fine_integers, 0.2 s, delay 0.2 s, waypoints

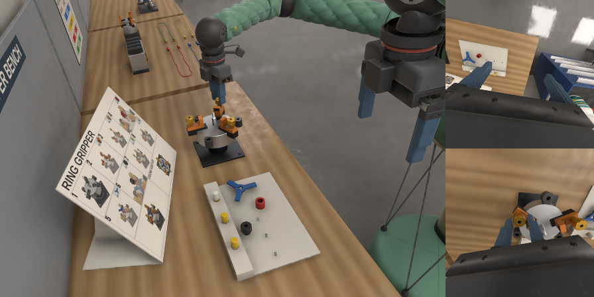R 800 -294 154, 0 0 -100, -35 94 0, 31. L 655 301 376, 0 0 -100, 0 100 0, 110. Camera 964 657 686, -13 -78 -61, -97 24 -10
80004,-29429,15400,-5570,30886,22,3110,65488,30068,37569,4,-31391,-7,11000

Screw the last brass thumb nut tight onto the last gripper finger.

79946,-29478,15404,-6229,30780,23,10,65473,30028,37594,5,-31403,-14,11000
